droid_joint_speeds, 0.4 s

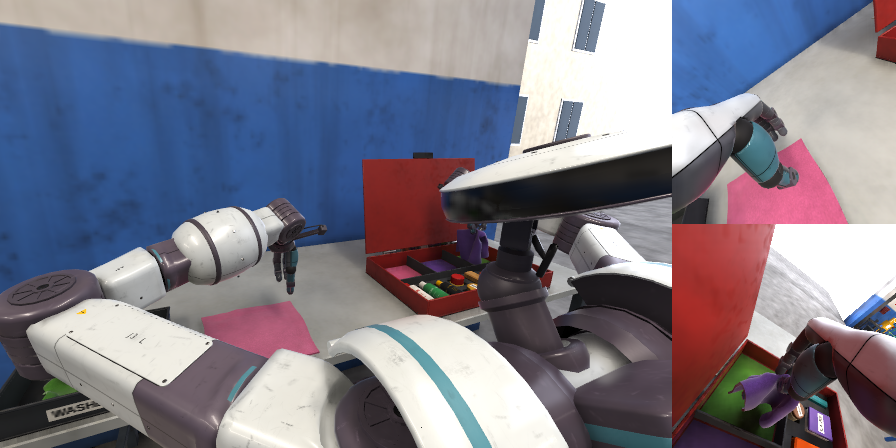R joints 131 55 -85 62 43 -101 88, 859 -711 990, 0 -14 -99, 0 -99 14, 3, tips 17 41 153, 30 62 154, 6 66 155. L joints 126 46 -83 111 61 -78 64, 785 115 932, 0 -4 -100, -100 6 0, 65, tips 21 -15 154, 30 -101 155, 6 -100 155. Torso joints 283. Base. Camera -59 343 1361, 87 -40 -28, -41 -91 2

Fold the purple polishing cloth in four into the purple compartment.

[-0.01, 0.00, 0.00, 0.02, 0.00, -0.01, 0.01, 1.00, 0.000, 0.000, 0.000, 0.000, 0.000, 0.000, 0.000, 0.000, 0.000, 0.00, 0.00, 0.00, 0.00, 0.00, 0.00, 0.00, 0.45, 0.000, 0.000, 0.000, 0.000, 0.000, 0.000, 0.000, 0.000, 0.000, 0.000, 0.000, 0.000, 0.000]
